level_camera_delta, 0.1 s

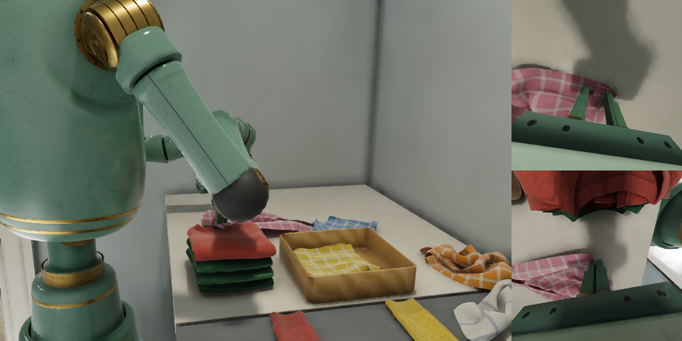R -78 362 1021, -3 99 9, -94 0 -35, 2. L -39 406 1223, 3 100 3, 62 -4 78, 28. Base. Camera 1222, 0 24 97, 100 -1 0

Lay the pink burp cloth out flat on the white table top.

R500500500500500500498 L500503500500500500500 B500500500
